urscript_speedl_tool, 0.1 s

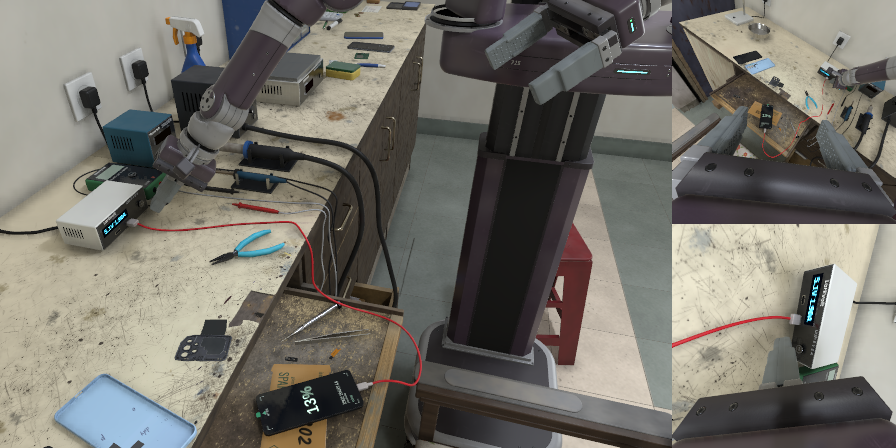R -328 499 773, -63 77 -11, -76 -64 -14, 0. L 213 196 585, -81 56 -17, -24 -6 97, 94. Camera 1437, 0 58 82, 100 1 0

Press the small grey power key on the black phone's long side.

speedl(in_tool([0.000, 0.000, 0.000, 0.00, 0.00, 0.00]), a=5) # right
rq_move(255) # right
speedl(in_tool([0.000, 0.000, 0.000, 0.00, 0.00, 0.00]), a=5) # left
rq_move(0) # left
